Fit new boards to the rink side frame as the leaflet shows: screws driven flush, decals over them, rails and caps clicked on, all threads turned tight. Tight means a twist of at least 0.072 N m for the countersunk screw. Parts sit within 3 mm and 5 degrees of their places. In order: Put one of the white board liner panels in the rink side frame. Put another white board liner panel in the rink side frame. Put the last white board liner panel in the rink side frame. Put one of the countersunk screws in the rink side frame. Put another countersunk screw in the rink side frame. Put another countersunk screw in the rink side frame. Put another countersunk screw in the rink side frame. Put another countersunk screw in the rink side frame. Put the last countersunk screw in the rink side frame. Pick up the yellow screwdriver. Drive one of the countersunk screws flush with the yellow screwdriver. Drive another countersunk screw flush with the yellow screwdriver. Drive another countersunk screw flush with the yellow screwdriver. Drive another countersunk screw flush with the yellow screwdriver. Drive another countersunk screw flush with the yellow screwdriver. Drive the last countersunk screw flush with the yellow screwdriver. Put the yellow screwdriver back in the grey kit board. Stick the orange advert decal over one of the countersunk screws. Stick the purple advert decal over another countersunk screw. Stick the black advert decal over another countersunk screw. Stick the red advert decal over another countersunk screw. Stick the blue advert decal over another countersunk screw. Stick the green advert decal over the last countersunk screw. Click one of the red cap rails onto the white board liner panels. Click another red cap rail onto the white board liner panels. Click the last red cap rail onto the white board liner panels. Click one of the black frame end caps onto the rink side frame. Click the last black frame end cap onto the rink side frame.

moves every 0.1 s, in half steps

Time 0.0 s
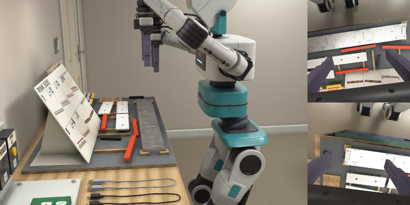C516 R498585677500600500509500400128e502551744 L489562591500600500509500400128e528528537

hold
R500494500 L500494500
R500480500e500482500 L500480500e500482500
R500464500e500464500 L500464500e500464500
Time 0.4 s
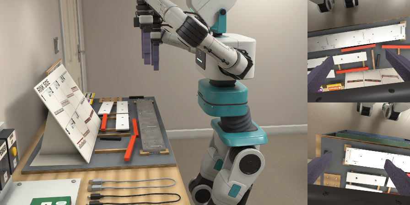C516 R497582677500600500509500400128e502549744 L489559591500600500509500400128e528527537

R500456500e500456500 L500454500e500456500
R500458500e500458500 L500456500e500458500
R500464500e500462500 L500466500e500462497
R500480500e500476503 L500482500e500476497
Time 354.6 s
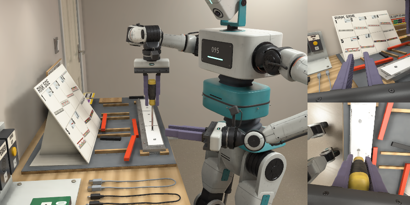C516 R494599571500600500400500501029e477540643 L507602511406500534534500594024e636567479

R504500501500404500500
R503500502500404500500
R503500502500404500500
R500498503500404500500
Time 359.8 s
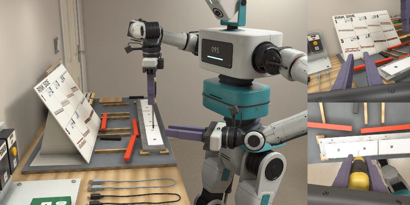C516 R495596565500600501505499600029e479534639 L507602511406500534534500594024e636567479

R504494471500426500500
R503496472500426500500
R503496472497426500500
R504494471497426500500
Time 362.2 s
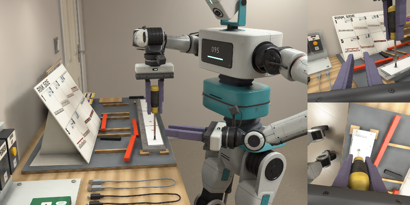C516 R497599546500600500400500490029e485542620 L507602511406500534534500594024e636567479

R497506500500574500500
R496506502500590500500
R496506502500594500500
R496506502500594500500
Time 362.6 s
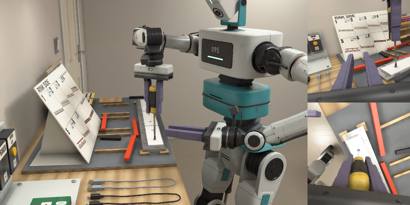C516 R496600547500600500415500553029e485541621 L507602511406500534534500594024e636567479

R496506502500594500500
R498506503500594500500
R498506503500594500500
R498506503500594500500
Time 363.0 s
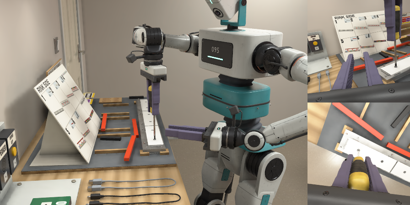C516 R496600547500600500470500595029e485539621 L507602511406500534534500594024e636567479

R499506504500594500500
R499506504500594500500
R500506503501594498500
R500506503503594500500
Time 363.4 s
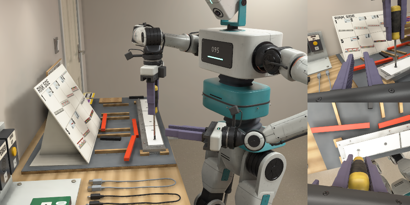C516 R496600548500600500538500592029e485538622 L507602511406500534534500594024e636567479

R502506504502586501500
R502506504500554500500
hold
R500504500501504498500
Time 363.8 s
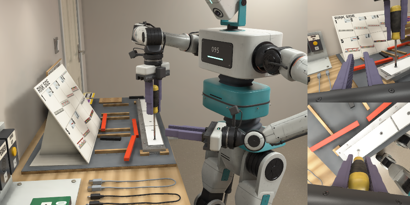C516 R496600548500600499565501576029e485537623 L507602511406500534534500594024e636567479

hold
R500504500
R500498500500490500500
R500492500500474500500
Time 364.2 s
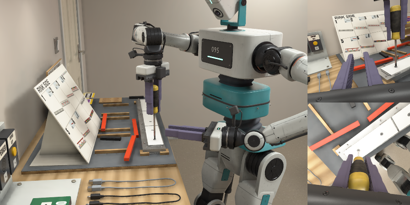C516 R496599548500600500561500579029e485537623 L507602511406500534534500594024e636567479

R498492499500444500500
R498496499500418500500
R498500496500406500500
R499498494500404500500
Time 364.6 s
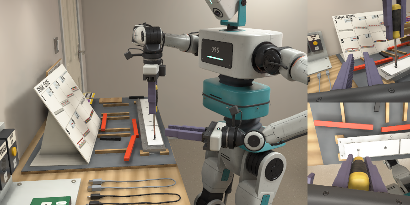C516 R495599548500600500505500600029e485538622 L507602511406500534534500594024e636567479

R501498496500404500500
R502500497500404500500
R502500497500404500500
R501500496500404500500
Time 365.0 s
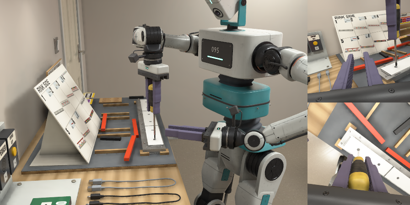C516 R496599547500600500438500578029e485539621 L507602511406500534534500594024e636567479

R502500497500404500500
R504500498500404500500
R503500500499404502500
R503500500500404500500
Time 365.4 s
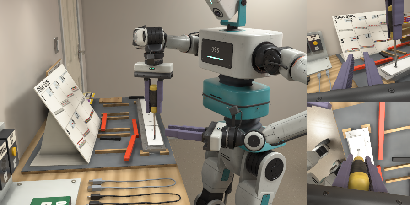C516 R496599547499600500402499517029e485541620 L507602511406500534534500594024e636567479

R503500500500404500500
R504500501500404500500
R504500501500404500500
R503498500500404500500
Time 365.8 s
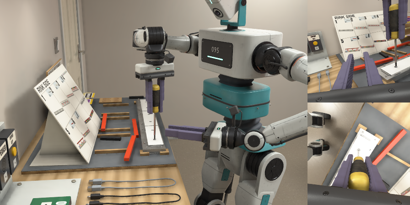C516 R497599547500600500415500448029e485542620 L507602511406500534534500594024e636567479

R503498502500404500500
R503500502500404500500
R502500504501404498500
R502500504501404498500
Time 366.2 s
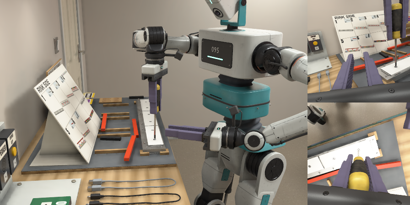C516 R498599547500600500462500407029e485543620 L507602511406500534534500594024e636567479

R502500504500404500500
R499500504500404500500
R499500504500404500500
R499500504500404500500
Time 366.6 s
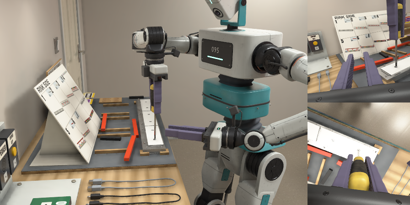C516 R498599548501600500542499409029e484544621 L507602511406500534534500594024e636567479

R498500503499404502500
R499500502499410502500
R499504502502444501500
R500508500502488501500
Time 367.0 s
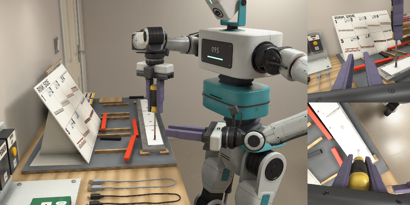C516 R497599549500600500581500441029e484545621 L507602511406500534534500594024e636567479

R501508498500538500500
R501506498500578500500
R502506497500596500500
R502506497501600498500
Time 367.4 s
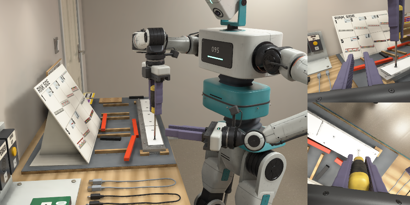C516 R498600548500600500537500407029e484545621 L507602511406500534534500594024e636567479

R501506496501600498500
R500506497500600500500
R500506497500600500500
R498506496500600500500
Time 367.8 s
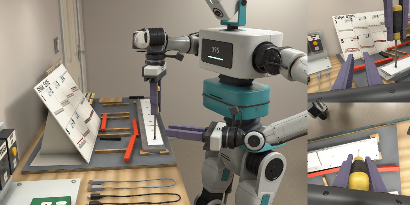C516 R498600547500600500465500406029e485544620 L507602511406500534534500594024e636567479

R498506496500600500500
R497506498500600500500
R496506499498600499500
R496506499498600499500
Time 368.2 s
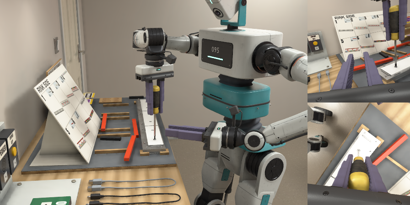C516 R497600547500600500411500455029e485543620 L507602511406500534534500594024e636567479

R496506499500600500500
R496506499500600500500
R496506499500600500500
R496506502500600500500
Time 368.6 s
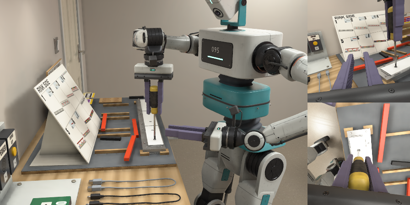C516 R496600546500600500404500527029e485542620 L507602511406500534534500594024e636567479

R496506502500600500500
R496506502500600500500
R496506502500600500500
R498506503500600500500
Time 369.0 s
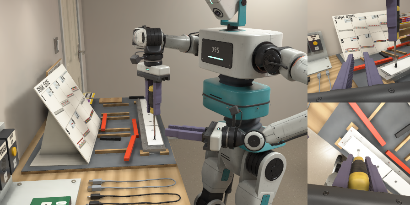C516 R496600547500600500439500579029e485541621 L507602511406500534534500594024e636567479

R498506503500600500500
R499506504500600500500
R499506504500600500500
R499506504500600500500
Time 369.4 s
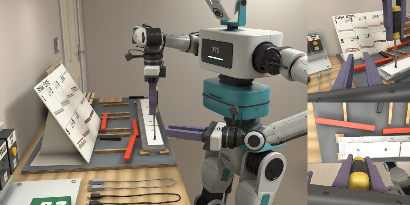C516 R496600548500600500518500598029e485539622 L507602511406500534534500594024e636567479

R501506506501600498500
R502506504501594498500
R500506503500560500500
hold
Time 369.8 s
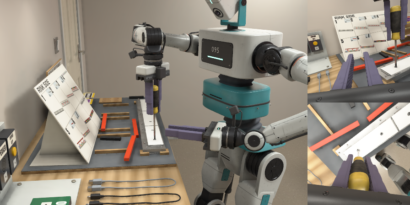C516 R496600548500600499565501576029e485538623 L507602511406500534534500594024e636567479

hold
R500504500503502500500
hold
hold
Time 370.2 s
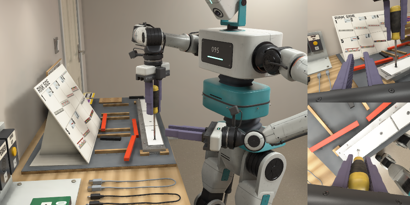C516 R496600548500600500566500575029e485538622 L507602511406500534534500594024e636567479

R499498502500490500500
R499492502500474500500
R498492499500444500500
R500496497500418500500
